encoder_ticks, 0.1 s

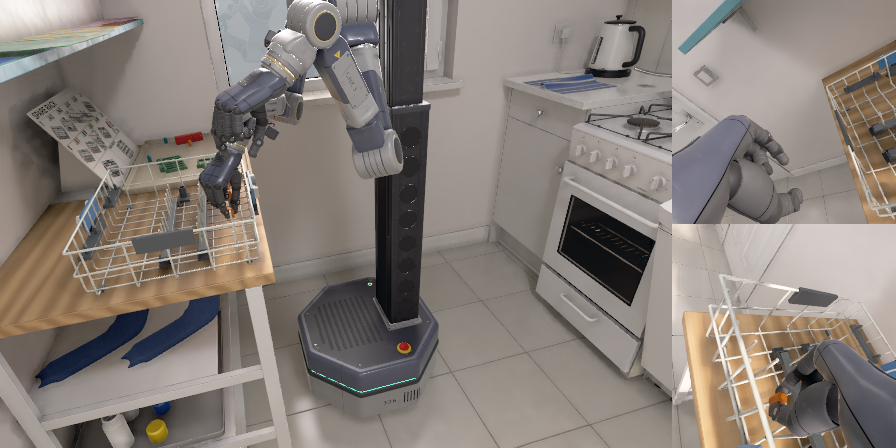R joints -40 31 -23 72 0 -66 20, 391 228 893, 0 0 -100, 71 70 0, 1, tips 15 36 125, 16 58 126, 7 44 66, -10 42 59, -21 40 54. L joints 91 28 -36 128 45 -102 -7, 344 421 1097, 17 0 -98, -95 -26 -17, 17, tips 15 -24 124, 15 -69 125, 6 -43 75, -10 -41 66, -21 -40 59. Torso joints 672. Base. Camera 339 1112 1328, -19 -85 -50, -97 25 -6
1587,2404,1781,2864,2049,1302,2277,1,15,36,125,16,58,126,7,44,66,-10,42,59,-21,40,54,3085,2365,1643,3506,2564,885,1965,17,15,-24,124,15,-69,125,6,-43,75,-10,-41,66,-21,-40,59,672,0,0,2048

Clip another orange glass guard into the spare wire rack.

1588,2403,1781,2861,2049,1305,2277,0,16,48,121,18,45,121,7,44,65,-10,42,59,-21,40,54,3085,2365,1643,3506,2564,885,1965,17,15,-24,124,15,-69,125,6,-44,75,-10,-41,66,-21,-39,59,672,0,0,2048
